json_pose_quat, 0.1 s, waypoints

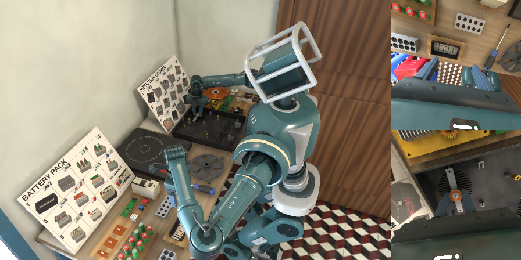R 531 -337 839, 0 0 -100, -100 0 0, 28. L 312 312 970, 0 -1 -100, 1 -100 1, 80. Base. Camera -62 909 1856, 34 -69 -64, -91 -41 -4
{"right": {"position": [0.531, -0.337, 0.839], "rotation": [0.000, 0.708, -0.706, -0.001], "gripper": 0.028}, "left": {"position": [0.312, 0.312, 0.970], "rotation": [0.003, 1.000, 0.004, 0.000], "gripper": 0.080}, "base": [0.000, 0.000, 0.000]}

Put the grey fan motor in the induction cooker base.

{"right": {"position": [0.532, -0.338, 0.837], "gripper": 0.000}, "left": {"position": [0.313, 0.312, 0.970], "rotation": [0.006, 1.000, -0.003, 0.002]}}
